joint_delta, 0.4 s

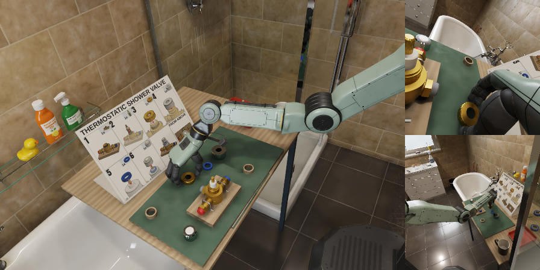R joints -12 41 51 25 -65 -45, 768 238 852, 0 0 -100, 63 78 0, 56, tips 20 19 148, 31 94 150, 8 94 150, -14 48 80. Torso joints 669. Camera 342 872 1691, 36 -67 -65, -91 -41 -9

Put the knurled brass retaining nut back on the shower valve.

R500498501500501500494t500506500i500497500m500497500r500500499
